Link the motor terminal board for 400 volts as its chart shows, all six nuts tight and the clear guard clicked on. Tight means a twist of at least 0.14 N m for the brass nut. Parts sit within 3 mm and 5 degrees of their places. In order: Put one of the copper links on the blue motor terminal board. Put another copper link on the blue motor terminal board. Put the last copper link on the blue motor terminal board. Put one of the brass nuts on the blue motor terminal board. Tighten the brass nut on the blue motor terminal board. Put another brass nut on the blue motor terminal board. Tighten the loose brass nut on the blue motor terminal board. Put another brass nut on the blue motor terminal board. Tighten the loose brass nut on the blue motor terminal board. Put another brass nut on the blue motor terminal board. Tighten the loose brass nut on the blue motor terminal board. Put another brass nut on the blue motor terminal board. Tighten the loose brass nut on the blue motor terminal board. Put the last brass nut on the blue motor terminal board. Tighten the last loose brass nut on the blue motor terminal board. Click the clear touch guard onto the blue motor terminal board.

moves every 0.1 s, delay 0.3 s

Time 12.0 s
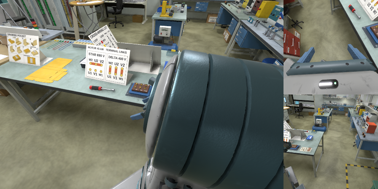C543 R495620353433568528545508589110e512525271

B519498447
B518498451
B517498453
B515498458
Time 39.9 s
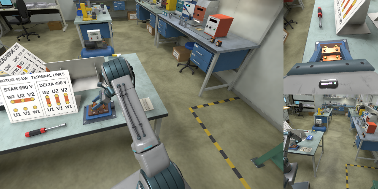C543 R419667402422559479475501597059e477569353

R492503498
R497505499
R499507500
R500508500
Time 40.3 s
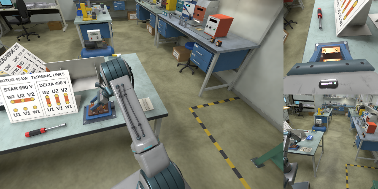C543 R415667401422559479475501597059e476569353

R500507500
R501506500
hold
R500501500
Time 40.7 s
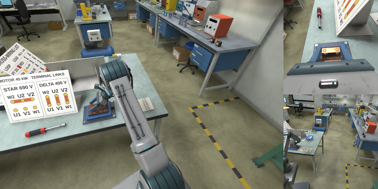C543 R414670400422559480475501597059e475571354

hold
R500500500
R500500500500500500514
R500500500500500500511
hold
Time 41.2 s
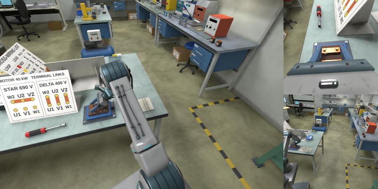C543 R414671400422559480475501597059e475572354

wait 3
R501497500
R501493500
R504488501500498499500
R508486502501494498500
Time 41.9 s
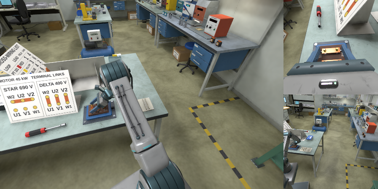C543 R414672400422559480475501597070e475572354

R517488504502487495500e498501499
R527492506503480492500
R534495507505475490500
R539497509506472490460
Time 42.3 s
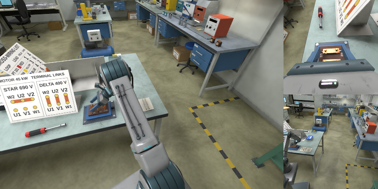C543 R416667401423560477471500596070e476570353

R541498509508470490460
R541499509509470491465
R540498509510470492500
R540499509510470493500
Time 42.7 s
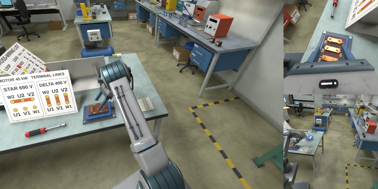C543 R429664404443571458441500580058e476574356

R539500509511470494500
R539502509512470496500
R540505509512470497500
R540508508513470498500
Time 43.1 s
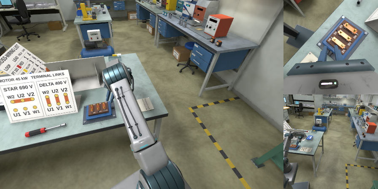C543 R449663408477584450409500542023e476577358

R539509508513470500500e500484490
R538509509513470501500
R539510509513471502500
R539510509512471503500
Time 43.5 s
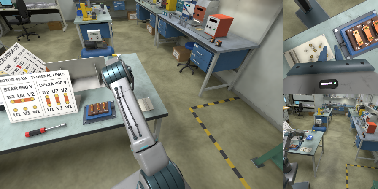C543 R464666411498591459400500504023e476573356

R539509509511470505500
R537509508511470506500
R530510507510472507500
R522511505509474507500
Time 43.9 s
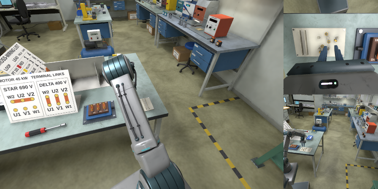C543 R481670414508597479408499461023e480566352

R512510503506480506500
R505506501504487504500
R501503500502494502500
hold
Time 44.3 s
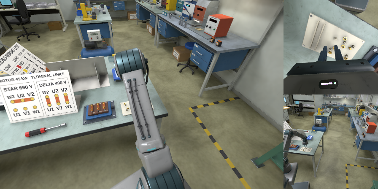C543 R494674417504600496432499427023e491559351

hold
hold
R499500501500493500500
R498500502500484500500
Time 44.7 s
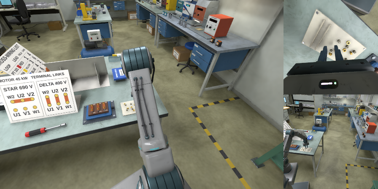C543 R495676417500600500441500419023e495558351

R497501503500473500500
R496501504500462500500
R495501506500455500500
R495500506500452500500
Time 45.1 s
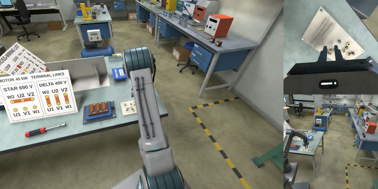C543 R495676418500600500455500411023e496558352

R494500506500451500500
R494500506500451500500
R494501506500451500500e510505506
R494501505500451500500
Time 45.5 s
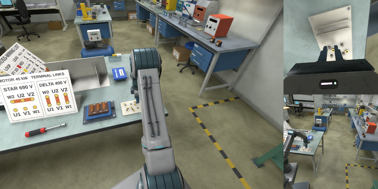C543 R492676420500600499521499402023e502559354

R494501506501451500500
R495500506501452500500
R495500506500454500500
R495501505500457500500
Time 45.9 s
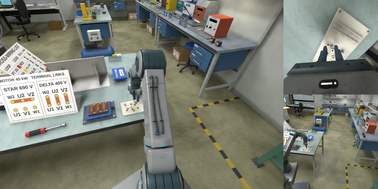C543 R490677423500600499581499441023e507562357

R496501504500467500500
R498500502500479500500
R499500501500490500500
hold
